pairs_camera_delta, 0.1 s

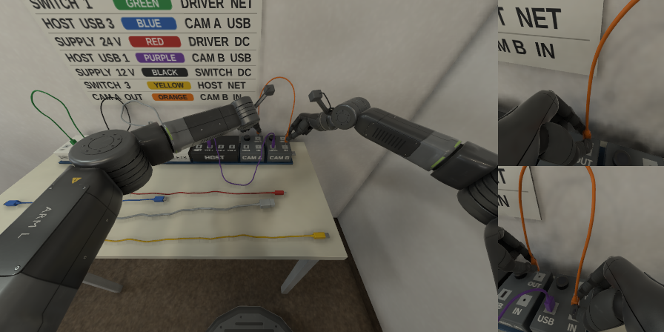R 150 -113 624, -57 55 61, 6 -71 70, 0, tips 15 36 124, 16 58 126, 6 45 66, -10 42 58, -21 41 53. L 32 -149 666, 47 34 81, 55 61 -57, 0, tips 15 -36 124, 16 -56 125, 7 -46 62, -10 -43 56, -22 -42 51. Base. Head 0 35. Camera 464, 0 -71 -70

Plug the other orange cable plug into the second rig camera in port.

R: position x=-1 y=+4 z=+3 rotation rx=+1.9 ry=+0.7 rz=-0.7 grip=-1 thumb thumb_x=+1 thumb_y=+8 thumb_z=-2 index index_x=+1 index_y=-8 index_z=-3 middle middle_x=+0 middle_y=+0 middle_z=-1 ring ring_x=+0 ring_y=+0 ring_z=-1 little little_x=+0 little_y=+0 little_z=+0 | L: position x=+0 y=+4 z=+5 rotation rx=+0.5 ry=-0.4 rz=+0.4 grip=-1 thumb thumb_x=+1 thumb_y=-12 thumb_z=-4 index index_x=+2 index_y=+12 index_z=-5 middle middle_x=+0 middle_y=+0 middle_z=+0 ring ring_x=+0 ring_y=+0 ring_z=+0 little little_x=+0 little_y=+0 little_z=+0 | base forward=+0 left=+0 turn_left=+0.0
